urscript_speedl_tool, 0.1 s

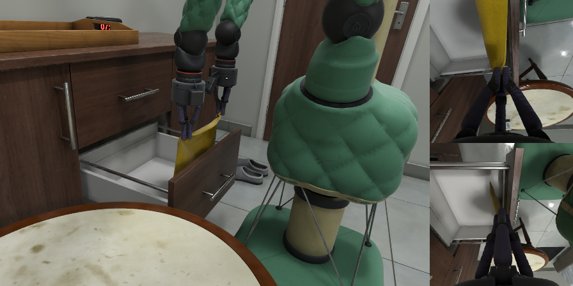R 46 290 944, 1 100 0, 99 -1 12, 5. L -53 300 738, 0 100 0, 100 0 -9, 5. Camera 912, 3 40 92, 100 -9 0

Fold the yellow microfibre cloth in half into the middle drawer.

speedl(in_tool([0.008, -0.015, 0.076, 0.00, 0.00, 0.00]), a=5) # right
rq_move(255) # right
speedl(in_tool([0.005, -0.015, 0.073, 0.00, 0.00, 0.00]), a=5) # left
rq_move(245) # left
